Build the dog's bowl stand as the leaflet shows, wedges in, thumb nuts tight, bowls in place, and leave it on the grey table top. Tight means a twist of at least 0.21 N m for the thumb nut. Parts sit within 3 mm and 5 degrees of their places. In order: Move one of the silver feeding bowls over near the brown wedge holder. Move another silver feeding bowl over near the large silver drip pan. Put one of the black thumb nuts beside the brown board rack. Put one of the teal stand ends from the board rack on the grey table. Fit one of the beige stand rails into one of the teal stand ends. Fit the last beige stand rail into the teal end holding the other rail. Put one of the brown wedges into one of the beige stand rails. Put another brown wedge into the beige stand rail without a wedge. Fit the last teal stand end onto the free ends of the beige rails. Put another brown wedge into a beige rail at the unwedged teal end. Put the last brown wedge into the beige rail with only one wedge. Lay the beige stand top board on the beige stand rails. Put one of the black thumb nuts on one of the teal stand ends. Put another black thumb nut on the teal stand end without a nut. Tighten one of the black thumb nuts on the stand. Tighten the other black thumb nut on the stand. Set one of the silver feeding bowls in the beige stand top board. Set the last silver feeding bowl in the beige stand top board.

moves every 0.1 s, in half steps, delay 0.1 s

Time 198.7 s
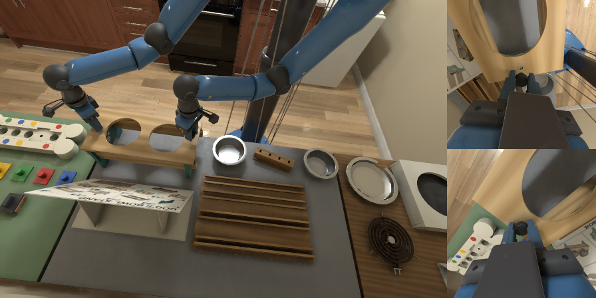C559 R391669372501600500575500434026e456604418 L483663362500600499541500591026e557616391

L501498498502438501500
L501500498500478500500
hold
hold
L496510499
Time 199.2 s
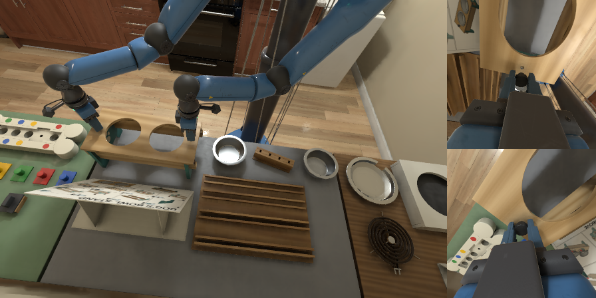C559 R391669372501600500575500434026e456604418 L484663362500600500503500600026e557616391

L493522499
L493522499
L496518499
L497514500
L500512500500504500500
